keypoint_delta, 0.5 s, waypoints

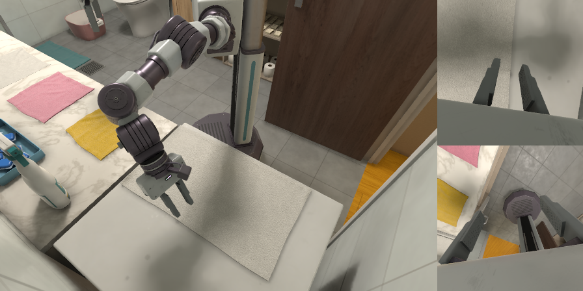R -465 463 1001, 0 100 0, -18 0 98, 104. L -85 608 291, 37 86 -34, -67 0 -74, 34. Camera 1540, 0 77 64, 100 0 0

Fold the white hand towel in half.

R500500500500500499500500499 L500571485508501505502500510
